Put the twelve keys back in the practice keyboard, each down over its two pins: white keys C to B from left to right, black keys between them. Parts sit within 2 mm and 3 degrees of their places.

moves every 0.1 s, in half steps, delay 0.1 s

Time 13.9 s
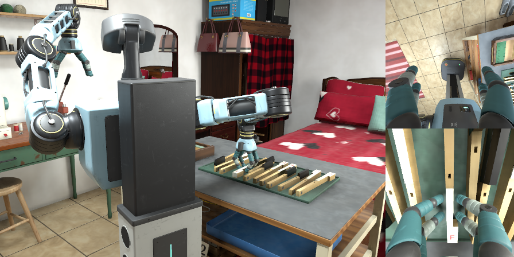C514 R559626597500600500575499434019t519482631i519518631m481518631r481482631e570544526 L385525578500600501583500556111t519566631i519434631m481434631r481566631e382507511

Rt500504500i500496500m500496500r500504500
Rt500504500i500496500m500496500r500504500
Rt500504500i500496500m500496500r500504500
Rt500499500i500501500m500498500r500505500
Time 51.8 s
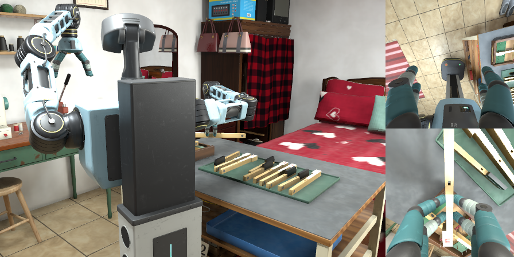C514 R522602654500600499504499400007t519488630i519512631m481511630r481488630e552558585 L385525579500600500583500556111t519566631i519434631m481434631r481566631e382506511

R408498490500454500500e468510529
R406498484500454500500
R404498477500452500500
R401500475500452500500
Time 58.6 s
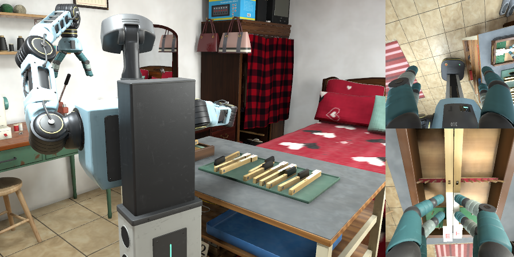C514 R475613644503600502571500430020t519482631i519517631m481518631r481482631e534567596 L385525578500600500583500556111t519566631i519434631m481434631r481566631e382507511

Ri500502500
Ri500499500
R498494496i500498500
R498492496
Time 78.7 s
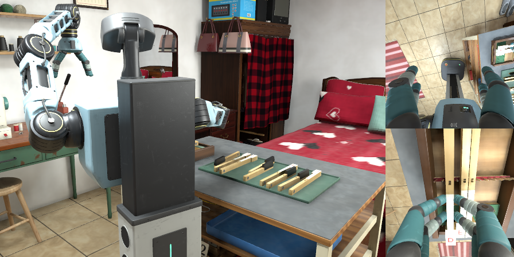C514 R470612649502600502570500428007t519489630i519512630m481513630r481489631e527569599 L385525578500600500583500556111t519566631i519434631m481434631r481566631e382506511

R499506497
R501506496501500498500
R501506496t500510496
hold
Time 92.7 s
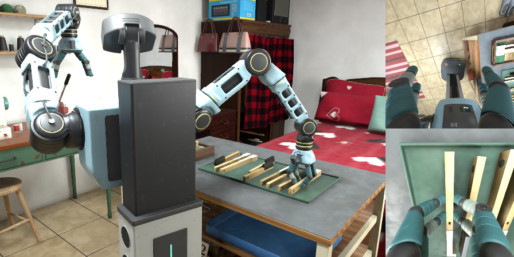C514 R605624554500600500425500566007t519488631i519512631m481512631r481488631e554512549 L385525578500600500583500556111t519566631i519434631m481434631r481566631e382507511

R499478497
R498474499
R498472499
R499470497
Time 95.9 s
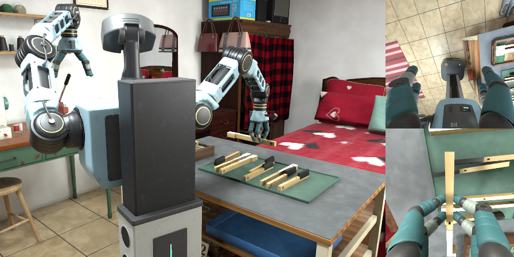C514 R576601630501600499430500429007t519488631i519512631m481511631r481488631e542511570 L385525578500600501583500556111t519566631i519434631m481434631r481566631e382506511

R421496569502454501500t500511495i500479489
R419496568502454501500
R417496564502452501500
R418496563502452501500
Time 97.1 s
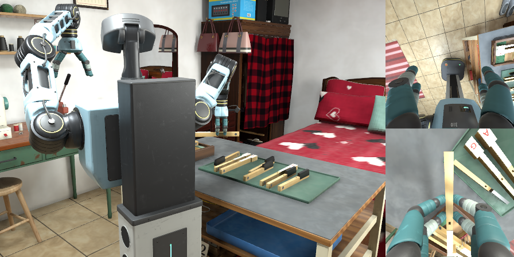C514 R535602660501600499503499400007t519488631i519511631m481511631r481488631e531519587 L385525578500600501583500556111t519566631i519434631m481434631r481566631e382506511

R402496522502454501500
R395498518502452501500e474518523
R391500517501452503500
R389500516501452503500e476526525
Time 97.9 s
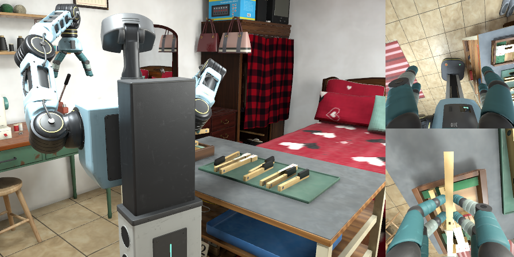C514 R498602667501600500557499418007t519488631i519511631m481511631r481488631e519525595 L385525578500600500583500556111t519566631i519434631m481434631r481566631e382506511

R403508503501466503500e460530523
R421516502501474503500
R440522500501482503500
R458526498502490501500
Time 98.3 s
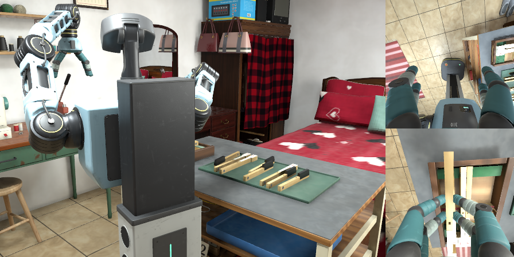C514 R484604668500600500570500428007t519488631i519511631m481511631r481488631e512529599 L385525578500600500583500556111t519566631i519434631m481434631r481566631e382506511

R469524496502494501500
R479518495
hold
hold
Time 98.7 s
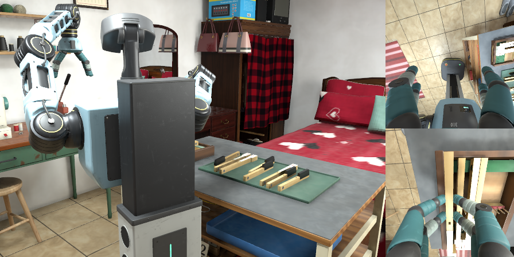C514 R480608668500600500572500430007t519488631i519511631m481511631r481488631e510531599 L385525578500600500583500556111t519566631i519434631m481434631r481566631e382506511

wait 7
R499500497
R498500499499500502500
R498500499
hold
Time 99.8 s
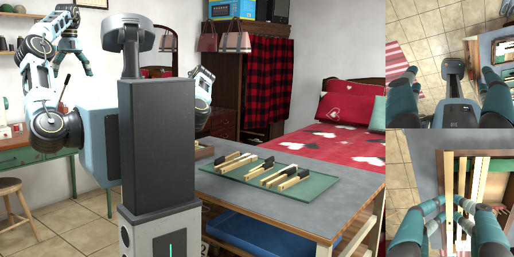C514 R479609668499600500571500430007t519488631i519511631m481511631r481488631e510532600 L385525578500600501583500556111t519566631i519434631m481434631r481566631e382506511

R499498497500502500500
hold
hold
hold
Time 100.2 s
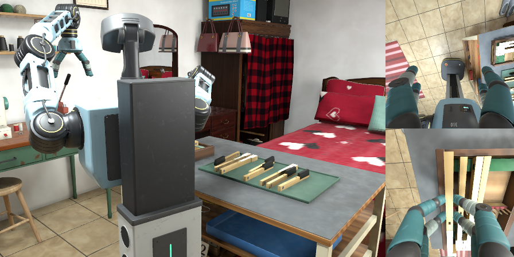C514 R479609668499600500571500430007t519488631i519511631m481511631r481488631e509532600 L385525578500600500583500556111t519566631i519434631m481434631r481566631e382506511

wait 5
R498500496
hold
R498502496t500511496i500480490r500519491
R499502497
R499504497
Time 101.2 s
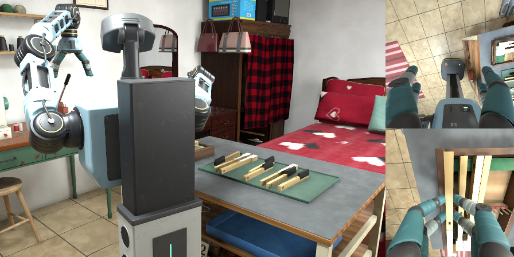C514 R479609668499600500571500429007t519488631i519511631m481511631r481488631e509532600 L385525578500600500583500556111t519566631i519434631m481434631r481566631e382506511

R499504497
R501506496
R501504496
R501504496501500498500
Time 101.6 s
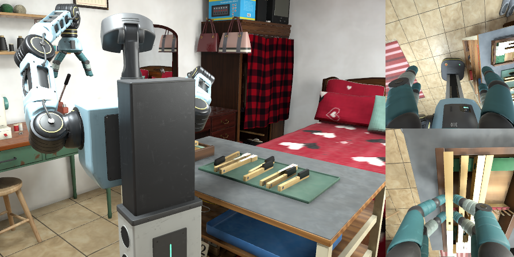C514 R479610668499600500571500430007t519488631i519511631m481511631r481488631e509532600 L385525578500600500583500556111t519566631i519434631m481434631r481566631e382506511

R501502496
R499502497502498497500
R499502497504498498500
R501502496
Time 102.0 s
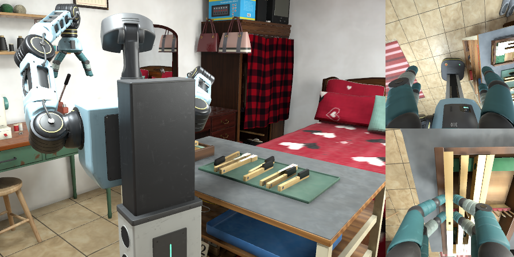C514 R479611668500600500571500430007t519488631i519511631m481511631r481488631e509532600 L385525578500600500583500556111t519566631i519434631m481434631r481566631e382506511

R501502496
R501502496501500498500
R499502497
R497502498
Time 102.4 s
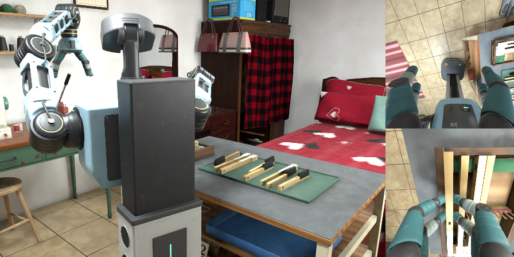C514 R479612668501600502572501430007t519488631i519511631m481511631r481488631e509532600 L385525578500600501583500556111t519566631i519434631m481434631r481566631e382506511

R498502496
hold
hold
R499498497
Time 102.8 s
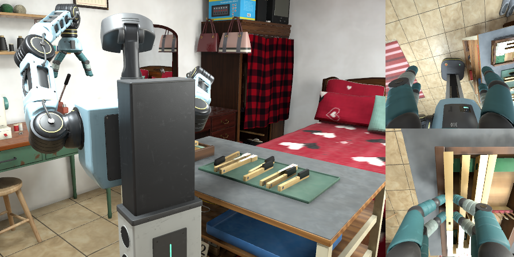C514 R479613668501600502572500430007t519488631i519511631m481511631r481488631e509532600 L385525579500600500583500556111t519566631i519434631m481434631r481566631e382506511

hold
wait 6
R501496496502502501500
R501498496
hold
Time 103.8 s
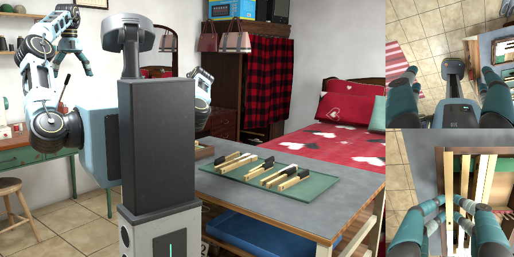C514 R479613668501600502571501430007t519488631i519511631m481511631r481488631e509532600 L385525578500600500583500556111t519566631i519434631m481434631r481566631e382506511

R499500497
R499500497
R499500497501500498500
hold
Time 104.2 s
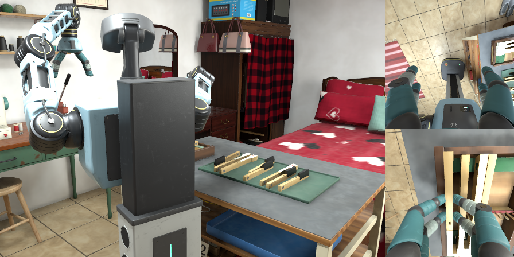C514 R479613668501600502571501430007t519488631i519511631m481511631r481488631e509532600 L385525578500600500583500556111t519566631i519434631m481434631r481566631e382506511

R501500496
hold
hold
hold
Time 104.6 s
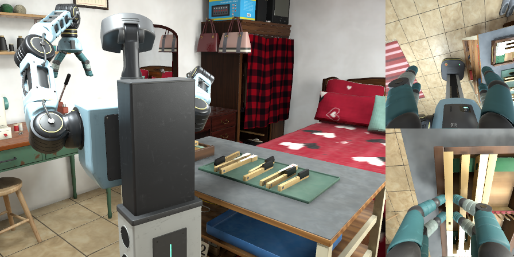C514 R479613668502600503571501430007t519488631i519511631m481511631r481488631e509532600 L385525578500600500583500556111t519566631i519434631m481434631r481566631e382506511

hold
Rt500505498i500490496m500490496r500510496
Rt499500500i500501500m500499500r500501500
Rt500498500i500502500m500502500r500498500
Rt500497500i500503500m500503500r500497500
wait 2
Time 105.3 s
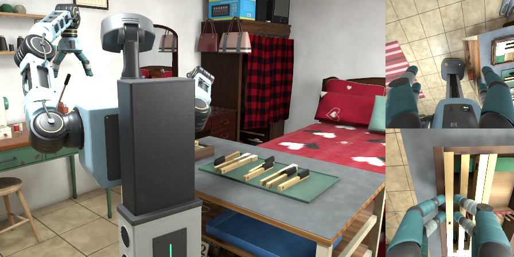C514 R479614668502600503571501430012t518485631i519514631m481514631r481485631e509532600 L385525578500600500583500556111t519566631i519434631m481434631r481566631e382506511

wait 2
R499496497
hold
R499492497t500498500i500502500m500503500r500498500
R499490497499500502500i500503500m500503500
R499486497i500503500m500503500
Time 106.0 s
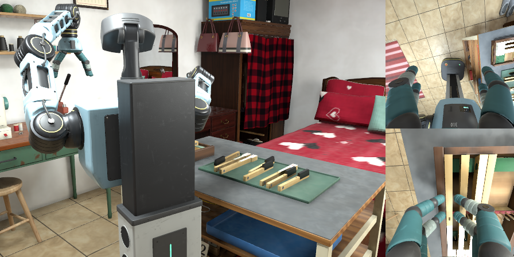C514 R479613668502600503571501429015t518483631i519515631m481515631r481484631e509532600 L385525578500600500583500556111t519566631i519434631m481434631r481566631e382506511

R499482497497500501500r500499500
R501478498497500501500r500499500
R501476498497500501500
R501478498497500501500
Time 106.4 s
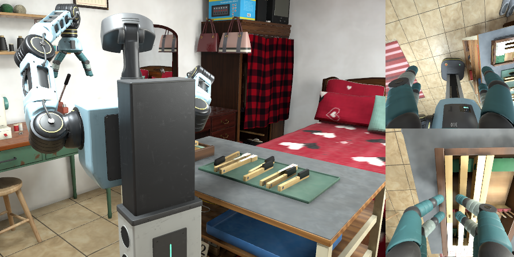C514 R479611668501600501571500430020t518482631i519518631m481518631r481482631e509532600 L385525578500600500583500556111t519566631i519434631m481434631r481566631e382506511

R499482497497500501500
hold
hold
R499496497
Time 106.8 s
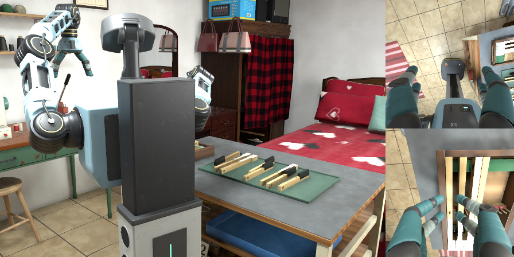C514 R479608668501600500571499430020t518482631i519518631m481518631r481482631e508532600 L385525578500600501583500556111t519566631i519434631m481434631r481566631e382506511

hold
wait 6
R506488495500504500500
R513480495500508500500
R523474494500514500500
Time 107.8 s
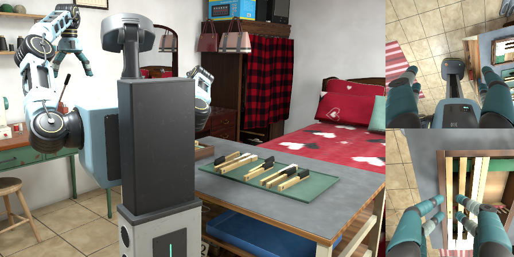C514 R479607668501600499570499429020t518482631i519518631m481518631r481482631e509531600 L385525578500600500583500556111t519566631i519434631m481434631r481566631e382506511

R531476494500522500500
R536480493500528500500
R541486494500536500500
R545490492500540500500
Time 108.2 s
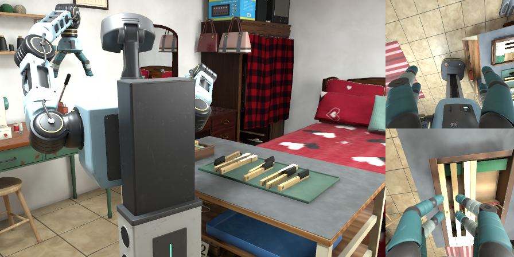C514 R485604668500600499561499421020t518482631i519518631m481518631r481482631e513529598 L385525578500600500583500556111t519566631i519434631m481434631r481566631e382506511

R547492491500544500500t500501500i500498500m500498500r500502500
R549492492500546500500i500499500m500499500r500501500
R548494490501548498500
R546494490501550498500
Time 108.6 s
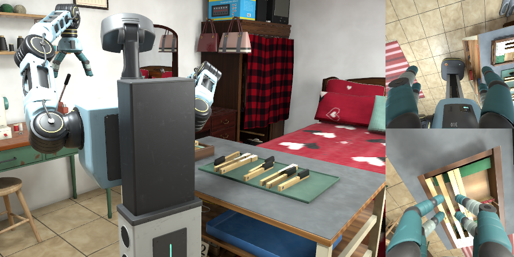C514 R491603667500600499542500409018t518483631i519517631m481517631r481483631e516527597 L385525578500600500583500556111t519566631i519434631m481434631r481566631e382506511

R544496489501550498500
R542496488500548500500
R542496488500548500500
R542496485500548500500
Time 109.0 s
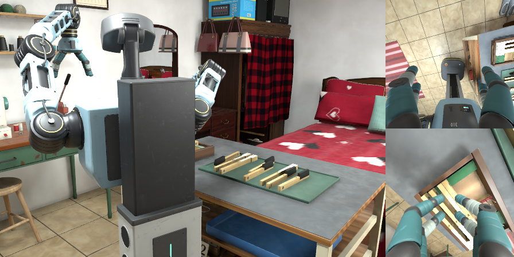C514 R499602666500600500515500401018t518483631i519517631m481517631r481483631e520525595 L385525578500600500583500556111t519566631i519434631m481434631r481566631e382506511

R543496483500548500500
R541496480498548499500
R539496478498548499500
R539498476498548499500
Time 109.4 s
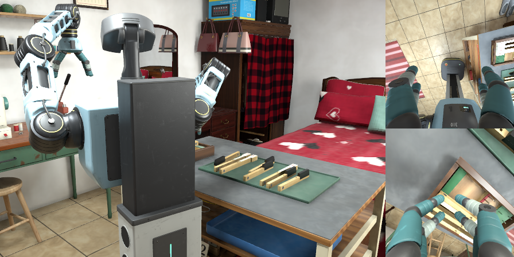C514 R507602663499600500484500401018t518483631i519517631m481517631r481483631e525523592 L385525578500600500583500556111t519566631i519434631m481434631r481566631e382506511

R541498475501548498500
R541498475501548498500
R542496478500548500500
R539498478500548500500
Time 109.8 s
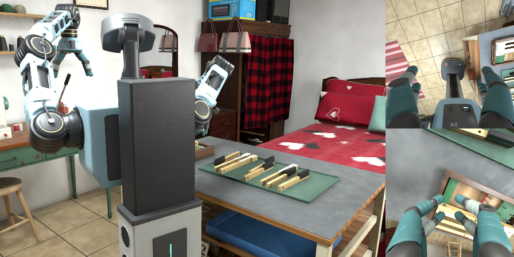C514 R513602660500600500461500408018t518483631i519517631m481517631r481483631e528521589 L385525578500600500583500556111t519566631i519434631m481434631r481566631e382506511

R539498478500548500500
R539498478498548499500
R541498480498548499500
R541498480498548499500
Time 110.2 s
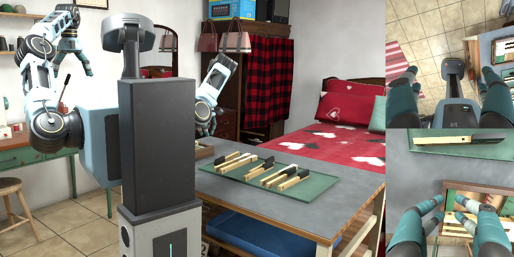C514 R519602657500600500437500422018t518483631i519517631m481517631r481483631e531519586 L385525578500600500583500556111t519566631i519434631m481434631r481566631e382506511

R540498477500548500500
R539496476501548498500
R539496476500548500500
R539498476500548500500
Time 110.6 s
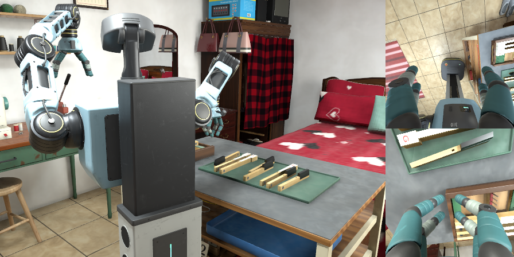C514 R526602654500600500418500442018t518483631i519517631m481517631r481483631e533517584 L385525578500600500583500556111t519566631i519434631m481434631r481566631e382506511

R540498477500548500500
R540500474498548499500
R537500472498550499500e511494484
R535502471501550498500e520498482
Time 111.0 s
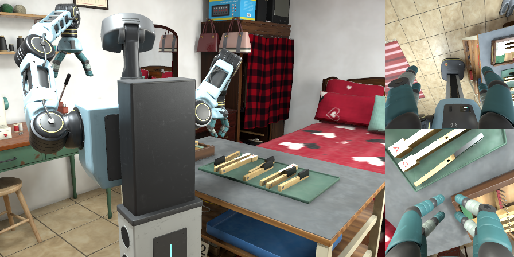C514 R533602651500600500406500467018t518483631i519517631m481517631r481483631e534514581 L385525578500600500583500556111t519566631i519434631m481434631r481566631e382506511

R532506468501548498500
R533508467500548500500
R532510464500548500500
R531510463500548500500e509492484
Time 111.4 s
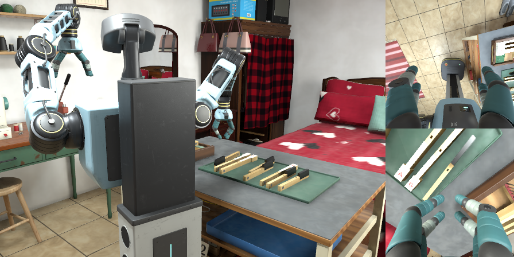C514 R538603646500600501400500494018t518483631i519517631m481517631r481483631e537513577 L385525578500600500583500556111t519566631i519434631m481434631r481566631e382506511

R529510462498548499500e515494481
R527512460498548499500
R528516459498548499500e515498481
R530518460500548500500e518500481
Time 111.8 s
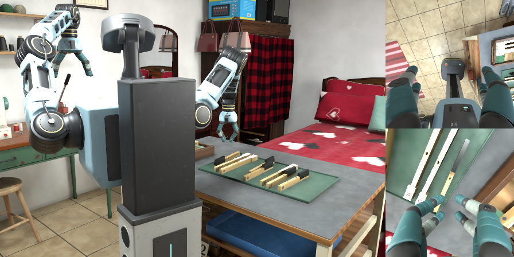C514 R543605640500600500402500522018t518483631i519517631m481517631r481483631e539511574 L385525578500600500583500556111t519566631i519434631m481434631r481566631e382506511

R532520461500548500500
R533526462500546500500
R531532466500542500500
R527540465500536500500
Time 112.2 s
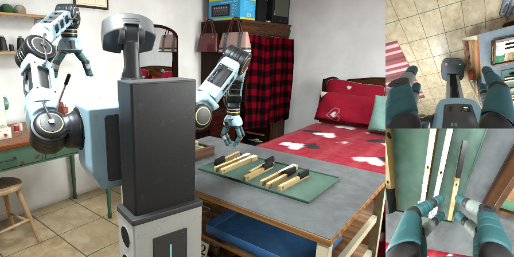C514 R549609634500600500412500548018t518483631i519517631m481517631r481483631e541511571 L385525578500600500583500556111t519566631i519434631m481434631r481566631e382506511

R522544469500530500500
R518540474500524500500
R515532479500518500500
R509518487
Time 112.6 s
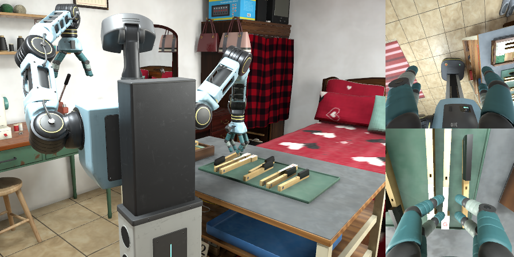C514 R553617629500600500424500564018t518483631i519517631m481517631r481483631e542512571 L385525578500600500583500556111t519566631i519434631m481434631r481566631e382506511

hold
hold
hold
hold
hold
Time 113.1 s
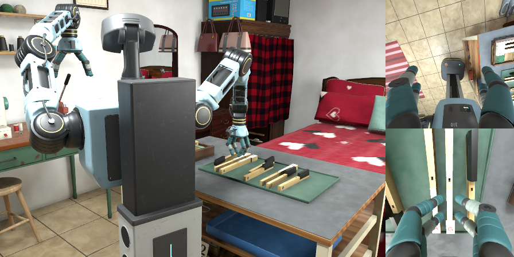C514 R554618628500600500426500567018t518483631i519517631m481517631r481483631e542512572 L385525578500600501583500556111t519566631i519434631m481434631r481566631e382506511

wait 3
R499502497
R498506496
R498510496
R499514497
R501520496
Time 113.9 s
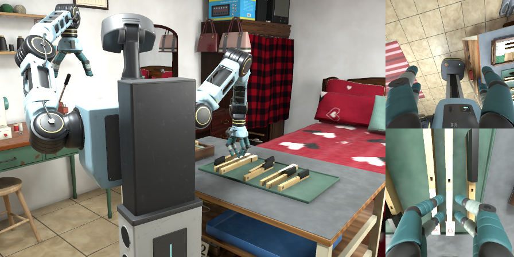C514 R554620628500600500426500567018t518483631i519517631m481517631r481483631e542513572 L385525578500600501583500556111t519566631i519434631m481434631r481566631e382506511

R502522497501502498500
R501522498
R500520500
R498518499500500500500
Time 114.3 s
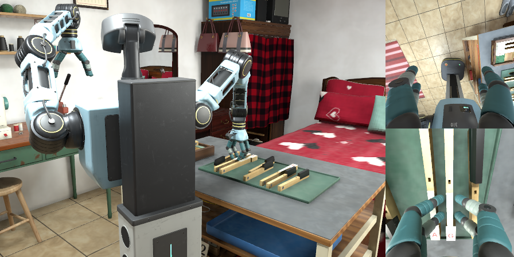C514 R554624628501600500426500567018t518483631i519517631m481517631r481483631e543515574 L385525578500600501583500556111t519566631i519434631m481434631r481566631e382506511

R499512497
R499506497
hold
hold
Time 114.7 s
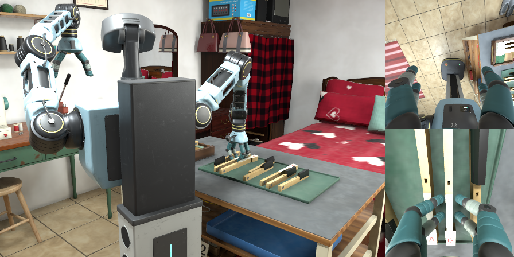C514 R554626628500600500426500567018t518483631i519517631m481517631r481483631e543516575 L385525578500600501583500556111t519566631i519434631m481434631r481566631e382506511

Rt500505500i500495500m500495500r500505500
hold
Rt500505500i500495500m500495500r500505500
Ri500495500m500495500r500505500
Rt500501500i500499500m500499500r500501500
